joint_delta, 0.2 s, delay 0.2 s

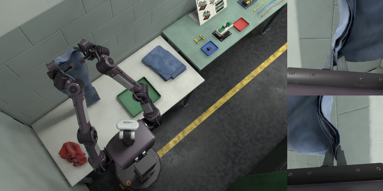R joints 158 1 -126 30 -63 50 39, 613 -79 1024, 83 31 -47, 49 1 87, 7. L joints 160 -8 -141 27 -64 54 45, 614 85 1019, 87 -9 -49, -49 0 -87, 7. Torso joints 933. Base. Camera -198 118 2206, 27 -24 -93, -64 -77 1

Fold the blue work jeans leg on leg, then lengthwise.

R504506509509497489498499 L504503508504496492498498 B508501500
